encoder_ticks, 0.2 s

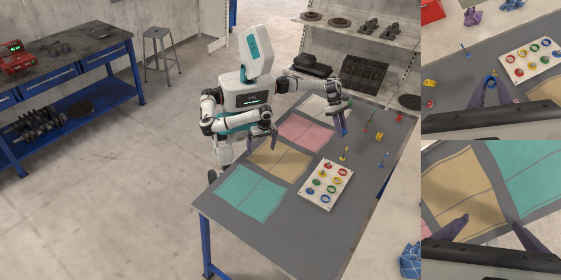R joints 94 19 -73 93 -85 108 -104, 437 -52 921, 0 0 -100, 0 -100 0, 128. L joints 92 72 -63 115 73 -97 54, 504 395 990, 55 16 -82, 29 -96 0, 29. Torso joints 230. Base. Camera 1481 -597 2052, -72 18 -67, 26 96 -2
3122,2260,1222,3105,1085,3282,862,128,3096,2870,1330,3352,2878,950,2658,29,230,0,0,2048

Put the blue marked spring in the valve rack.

3122,2260,1222,3105,1085,3282,862,128,3097,2827,1327,3331,2867,947,2659,21,230,0,0,2048
